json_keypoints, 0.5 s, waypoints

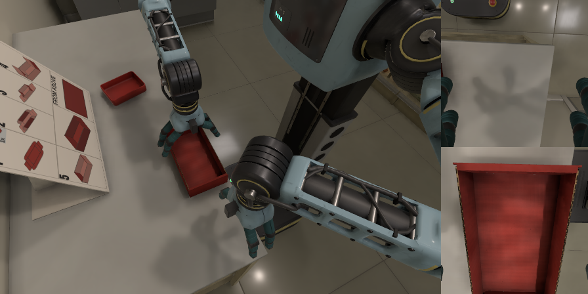R 379 -7 69, 1 0 -100, -100 -3 -1, 112, tips 18 -79 123, 19 78 124, -19 78 123, -19 -79 123. L 358 270 130, -1 -1 -100, -2 100 -1, 112, tips 19 66 131, 19 -66 131, -19 -66 131, -19 66 131. Base. Camera 483 385 633, -26 -49 -83, -90 43 3
{"right": {"points": [377.1, -7.9, 189.3, 444.6, -5.4, 70.2, 313.0, -9.3, 68.4], "thumb": [18.4, -78.6, 123.2], "index": [18.6, 78.4, 123.7], "middle": [-18.6, 78.2, 123.4], "ring": [-18.6, -78.7, 123.2]}, "left": {"points": [359.0, 271.3, 249.9, 356.3, 335.6, 129.1, 359.3, 204.0, 130.7], "thumb": [18.8, 65.9, 131.2], "index": [18.6, -66.4, 131.0], "middle": [-18.6, -66.3, 131.2], "ring": [-18.6, 65.9, 131.1]}, "base": [0.0, 0.0, 0.000]}

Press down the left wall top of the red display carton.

{"right": {"points": [380.3, -133.1, 253.0, 447.2, -135.7, 133.6, 315.6, -130.9, 132.5], "thumb": [18.4, -63.7, 130.3], "index": [18.6, 59.7, 131.1], "middle": [-18.6, 61.1, 130.8], "ring": [-18.6, -59.7, 131.2]}, "left": {"points": [358.7, 270.4, 250.2, 356.0, 334.8, 129.5, 359.1, 203.2, 131.0], "thumb": [18.7, 65.7, 130.7], "index": [18.6, -65.5, 130.9], "middle": [-18.6, -65.7, 131.2], "ring": [-18.6, 65.3, 131.0]}, "base": [-0.1, 0.0, 0.000]}
